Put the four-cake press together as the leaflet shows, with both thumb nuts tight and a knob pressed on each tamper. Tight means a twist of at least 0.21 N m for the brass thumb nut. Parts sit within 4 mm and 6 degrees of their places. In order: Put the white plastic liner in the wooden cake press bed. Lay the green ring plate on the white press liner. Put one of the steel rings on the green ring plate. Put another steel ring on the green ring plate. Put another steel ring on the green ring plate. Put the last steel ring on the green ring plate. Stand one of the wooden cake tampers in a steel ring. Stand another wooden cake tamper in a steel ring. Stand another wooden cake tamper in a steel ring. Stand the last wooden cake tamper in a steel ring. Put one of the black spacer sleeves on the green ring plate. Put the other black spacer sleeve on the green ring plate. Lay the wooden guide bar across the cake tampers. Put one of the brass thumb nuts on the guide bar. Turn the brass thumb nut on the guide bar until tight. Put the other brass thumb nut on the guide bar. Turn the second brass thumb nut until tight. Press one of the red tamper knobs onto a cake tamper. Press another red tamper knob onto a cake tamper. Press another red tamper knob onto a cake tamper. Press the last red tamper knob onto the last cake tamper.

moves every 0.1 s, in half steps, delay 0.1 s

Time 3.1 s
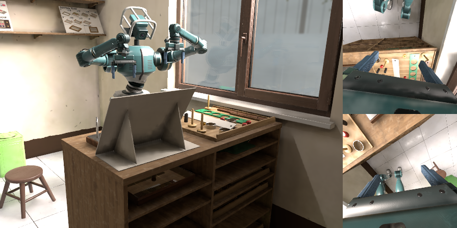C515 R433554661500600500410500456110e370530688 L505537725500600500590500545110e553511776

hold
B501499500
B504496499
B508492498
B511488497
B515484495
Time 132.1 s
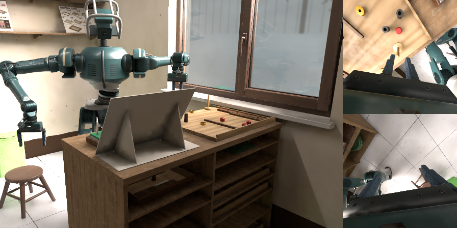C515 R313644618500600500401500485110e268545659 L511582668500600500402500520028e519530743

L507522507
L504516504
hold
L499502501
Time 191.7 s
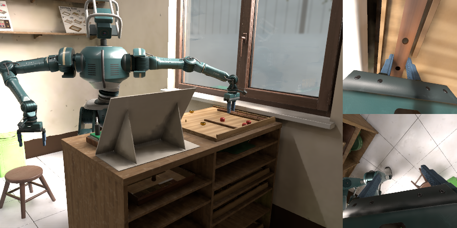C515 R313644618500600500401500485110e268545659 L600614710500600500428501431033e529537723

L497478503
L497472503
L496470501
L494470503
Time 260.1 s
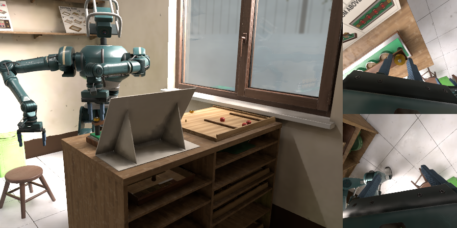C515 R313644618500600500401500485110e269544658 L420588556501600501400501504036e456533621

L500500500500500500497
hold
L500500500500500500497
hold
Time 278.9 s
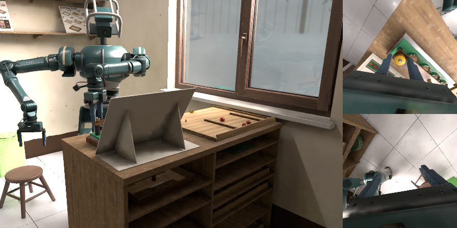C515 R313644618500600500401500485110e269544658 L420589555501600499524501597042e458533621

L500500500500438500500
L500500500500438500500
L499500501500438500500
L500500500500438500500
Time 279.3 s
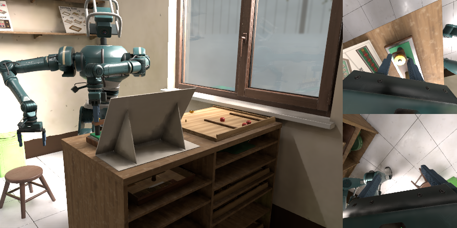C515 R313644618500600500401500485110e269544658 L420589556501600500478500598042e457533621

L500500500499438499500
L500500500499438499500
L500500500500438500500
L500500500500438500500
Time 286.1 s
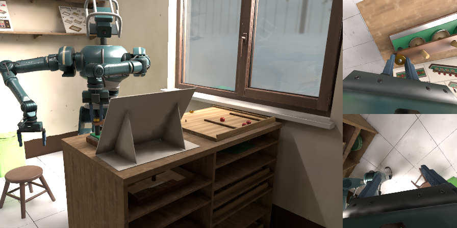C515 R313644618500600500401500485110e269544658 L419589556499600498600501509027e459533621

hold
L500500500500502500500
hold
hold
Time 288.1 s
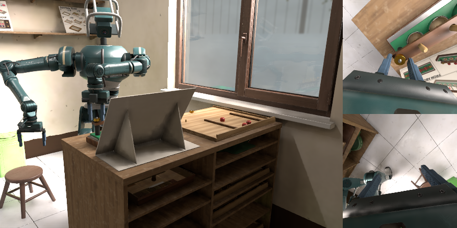C515 R313644618500600500401500485110e269544658 L419589556499600499600501496041e459533621

L500500500500500500497
hold
L500500500500500500497
hold
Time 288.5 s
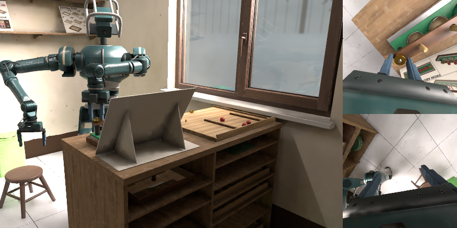C515 R313644618500600500401500485110e269544658 L419589556499600499600501496036e459533621

L500500500500500500497
hold
L500500500500500500497
hold
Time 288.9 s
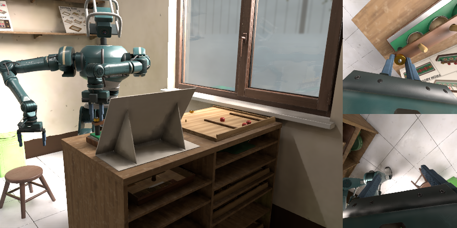C515 R313644618500600500401500485110e269544658 L419589556499600499600501496030e459533621

L500500500500500500497
hold
L500500500500500500497
hold
hold
hold
L500500500500500500497
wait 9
L500500500500500500515
hold
hold
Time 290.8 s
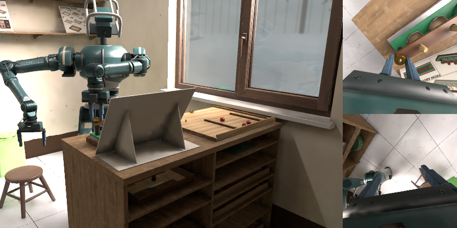C515 R313644618500600500401500485110e269544658 L419589556499600499600501496035e459533621

hold
hold
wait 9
L500500500500494500500
L500500500500472500500
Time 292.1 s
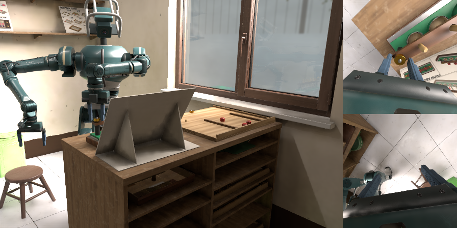C515 R313644618500600500401500485110e269544658 L419589556499600499600501496042e459533621

L500500500500450500500
L500500500500440500500
L500500500501438501500
L500500500501438501500
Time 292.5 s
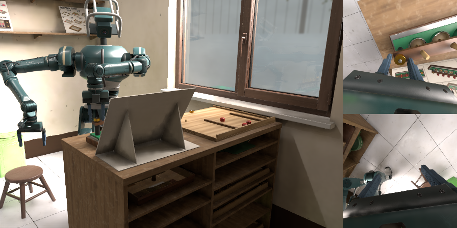C515 R313644618500600500401500485110e269544658 L419589555500600499593501538042e459533621

L500500500500438500500
L500500500500438500500
L500500500499438501500
L500500500499438501500
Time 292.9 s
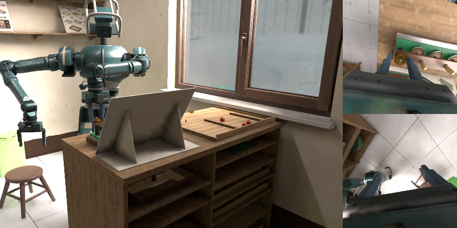C515 R313644618500600500401500485110e269544658 L420589555500600498566501575042e459533621

L500500500500438500500
L500500500501438501500
L500500500501438501500
L501500499500438500500
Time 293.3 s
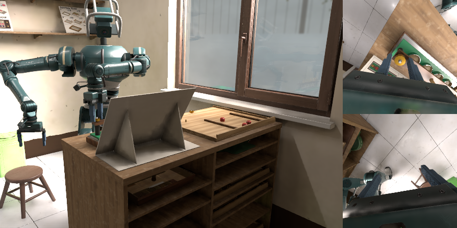C515 R313644618500600500401500485110e269544658 L420589555500600499531501595042e459533621

L500500500500438500500
L499500501500438500500
L499500501500438500500
L500500500499438501500
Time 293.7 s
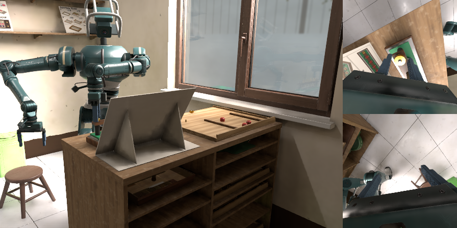C515 R313644618500600500401500485110e269544658 L420589555500600499484501599042e458533621

L500500500499438501500
L500500500501438501500
L500500500501438501500
L500500500500438500500
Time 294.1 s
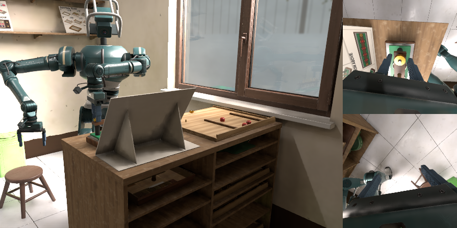C515 R313644618500600500401500485110e269544658 L420589556500600499437501578042e458533621

L500500500500438500500
L500500500500438500500
L500500500501438501500
L500500500501438501500
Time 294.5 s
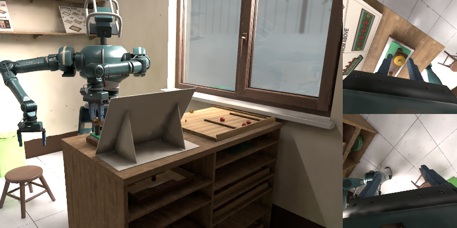C515 R313644618500600500401500485110e269544658 L420589556500600499411501546042e458533621

L500500500500438500500
L500500500500444500500
L500500500500468500500
L500500500500490500500
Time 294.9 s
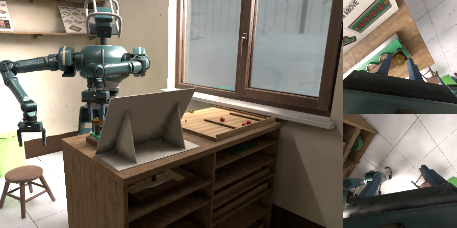C515 R313644618500600500401500485110e269544658 L420589556500600500400500506042e458533621

hold
hold
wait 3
L500500500500500500497
hold
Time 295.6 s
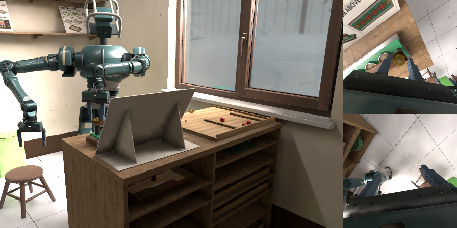C515 R313644618500600500401500485110e269544658 L420589556500600499400500504039e458533621

L500500500500500500497
hold
L500500500500500500497
hold
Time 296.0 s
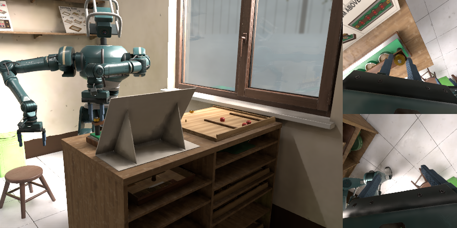C515 R313644618500600500401500485110e269544658 L420589556500600499400500504033e458533621

L500500500500500500497
hold
L500500500500500500497
hold
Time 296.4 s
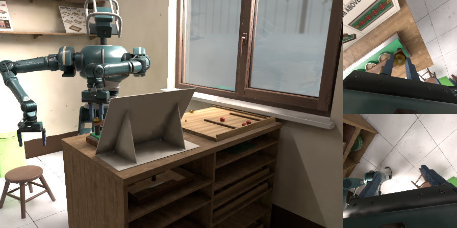C515 R313644618500600500401500485110e269544658 L420589556500600499400500504028e458533621

L500500500500500500497
hold
L500500500500500500497
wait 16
L500500500500502500500
L500500500500514500500
L500500500500526500500
L500500500500530500500
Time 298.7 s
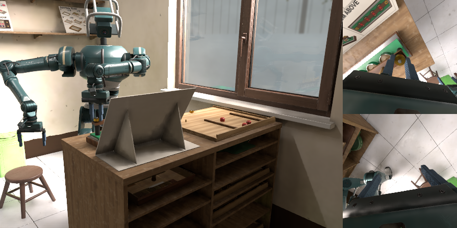C515 R313644618500600500401500485110e269544658 L420589556500600499401500514027e458533621

L500500500500530500500
L500500500500532500500
L500500500500532500500
L500500500500530500500
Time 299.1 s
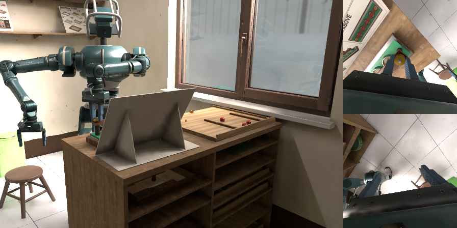C515 R313644618500600500401500485110e269544658 L420589556500600499406500534027e458533621

L500500500500530500500
L500500500499532499500
L500500500499532499500
L500500500500530500500
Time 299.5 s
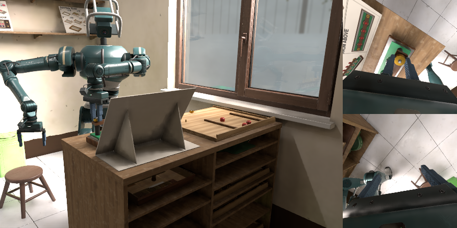C515 R313644618500600500401500485110e269544658 L420589556500600499418501557027e458533621

L500500500500530500500
L500500500500530500500
L500500500500532500500
L500500500500532500500
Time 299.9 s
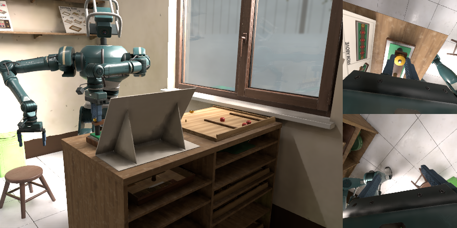C515 R313644618500600500401500485110e269544658 L420589556500600499431501572027e458533621

L500500500500530500500
L500500500500530500500
L500500500500528500500
L500500500499516499500
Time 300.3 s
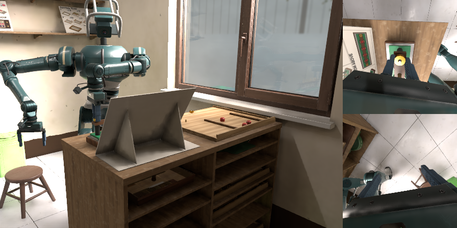C515 R313644618500600500401500485110e269544658 L420589555500600499450501586027e458533621

hold
hold
L500500500500508500500
L500500500500534500500
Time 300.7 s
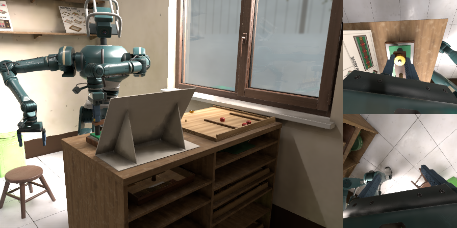C515 R313644618500600500401500485110e269544658 L420589555500600499456501590027e458533621

L500500500500560500500
L500500500500572500500
L500500500499574499500
L500500500499576499500
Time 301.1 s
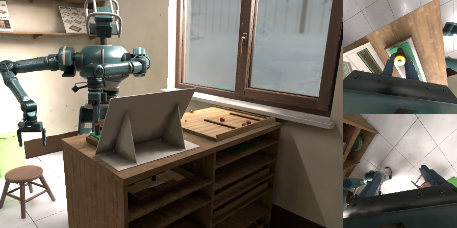C515 R313644618500600500401500485110e269544658 L420589555500600499503501600027e459533621

L500500500499576499500
L500500500500574500500
L500500500500574500500
L500500500499574499500
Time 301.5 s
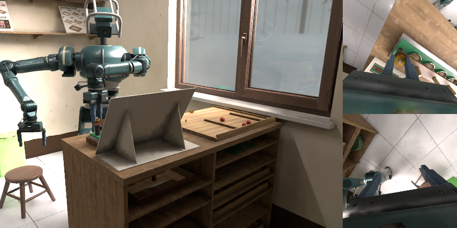C515 R313644618500600500401500485110e269544658 L420589556499600499556501583027e459533621

L500500500499574499500
L500500500499576499500
L500500500500576500500
L500500500501574499500
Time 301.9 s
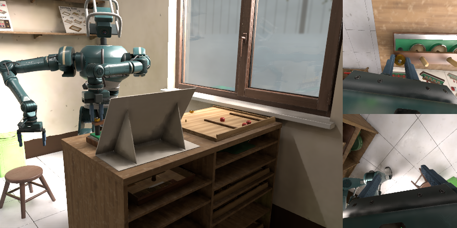C515 R313644618500600500401500485110e269544658 L419589556499600498591502540027e459533621

L500500500500574497500
L500500500499568499500
L500500500500542500500
L500500500500514500500
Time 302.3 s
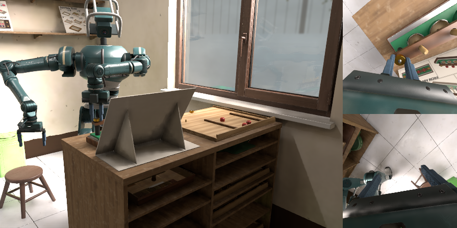C515 R313644618500600500401500485110e269544658 L419589556499600499600501496027e459533621

hold
hold
L500500500500500500515
hold
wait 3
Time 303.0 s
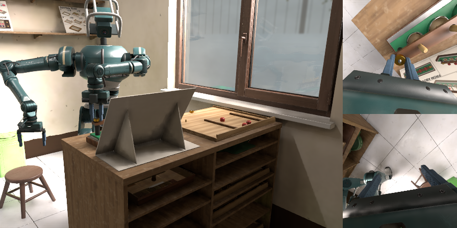C515 R313644618500600500401500485110e269544658 L419589556499600499600501496028e459533621

hold
hold
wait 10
L500500500500494500500
L500500500500472500500
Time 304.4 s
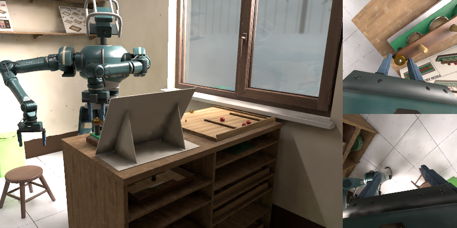C515 R313644618500600500401500485110e269544658 L419589556499600499600501496042e459533621

L500500500500450500500
L500500500500440500500
L500500500501438501500
L500500500501438501500
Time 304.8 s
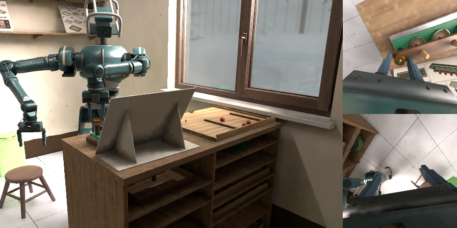C515 R313644618500600500401500485110e269544658 L419589556500600499596501527042e459533621

L500500500500438500500
L500500500500438500500
L501500499499438501500
L501500499499438501500
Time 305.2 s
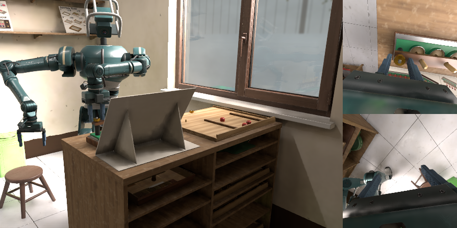C515 R313644618500600500401500485110e269544658 L420589556500600499574501567042e459533621

L500500500500438500500
L497500500501438501500
L499500499501438501500
L500500500500438500500
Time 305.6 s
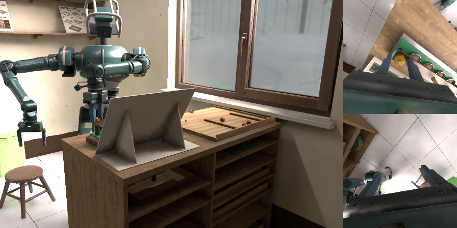C515 R313644618500600500401500485110e269544658 L420589555500600499536501593042e459533621

L501500501500438500500
L500500500500438500500
L500500500500438500500
L500500500500438500500
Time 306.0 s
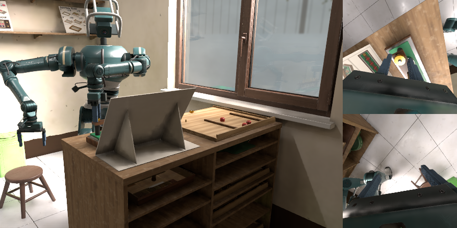C515 R313644618500600500401500485110e269544658 L420589555500600499484501599042e458533621

L500500500499438501500
L500500500500438503500
L500500500501438501500
L500500500500438500500
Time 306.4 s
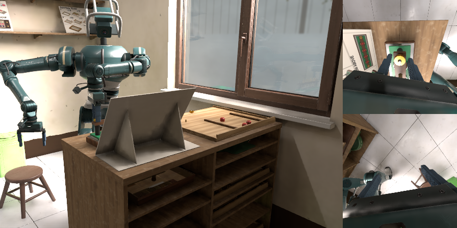C515 R313644618500600500401500485110e269544658 L420589556500600499442501581042e459533621

L500500500500438500500
L501500501500438500500
L500500500500438500500
L500500500500438500500
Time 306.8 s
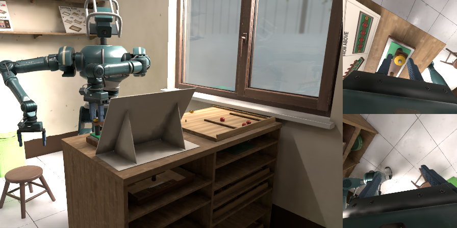C515 R313644618500600500401500485110e269544658 L420589556500600499411501546042e459533621

L500500500501438501500
L500500500501444501500
L500500500500468500500
L500500500500490500500
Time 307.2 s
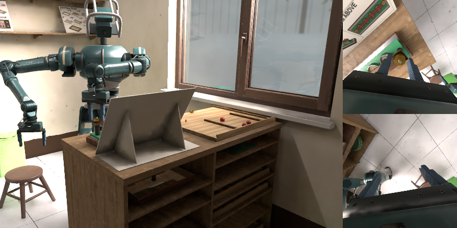C515 R313644618500600500401500485110e269544658 L420589556500600500400500506042e458533621

hold
hold
hold
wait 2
L500500500500500500497
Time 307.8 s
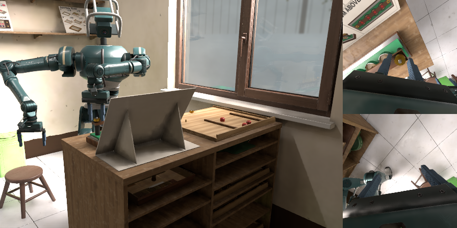C515 R313644618500600500401500485110e269544658 L420589556500600499400500505042e458533621

hold
L500500500500500500497
L500500500500500500497
L500500500500500500497
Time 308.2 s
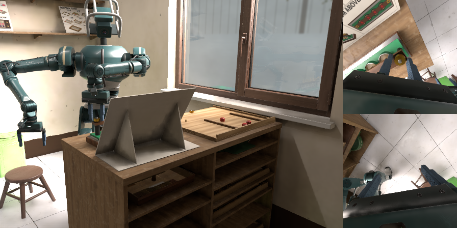C515 R313644618500600500401500485110e269544658 L420589556500600499400500505036e458533621

L500500500500500500497
L500500500500500500497
L500500500500500500497
L500500500500500500497
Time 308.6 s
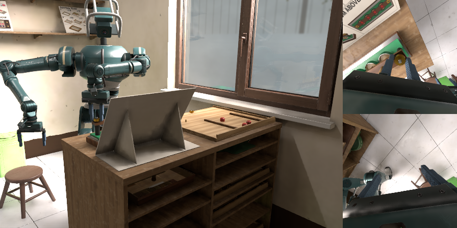C515 R313644618500600500401500485110e269544658 L420589556500600499400500505030e458533621

L500500500500500500497
L500500500500500500497
L500500500500500500497
hold
L500500500500500500497
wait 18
L500500500500508500500
L500500500499536499500
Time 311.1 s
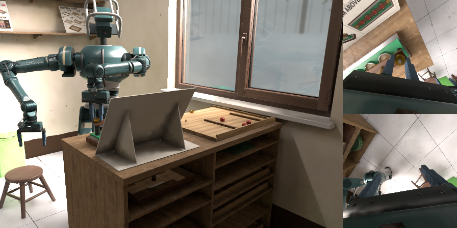C515 R313644618500600500401500485110e269544658 L420589556500600499400500505027e458533621

L500500500499564499500
L500500500500578500500
L500500500500580500500
L500500500499580499500
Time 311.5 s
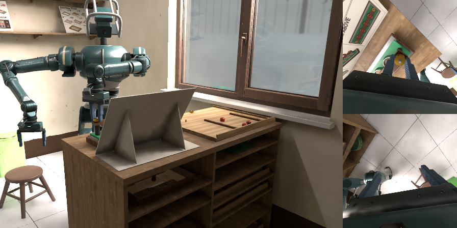C515 R313644618500600500401500485110e269544658 L420589556500600499413500550027e459533621

L500500500499582499500
L500500500499582499500
L500500500500580500500
L500500500500580500500
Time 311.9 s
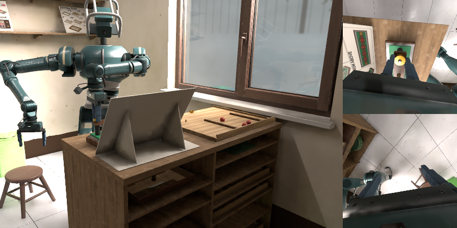C515 R313644618500600500401500485110e269544658 L420589556500600499456501590027e459533621

L500500500499580499500
L500500500499582499500
L500500500499576499500
L500500500499556499500
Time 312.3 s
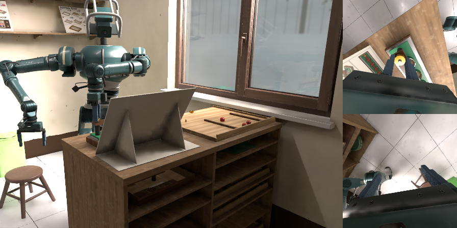C515 R313644618500600500401500485110e269544658 L420589555499600499514501599027e459533621

L500500500500538500500
L500500500500530500500
L500500500500528500500
L500500500499528499500
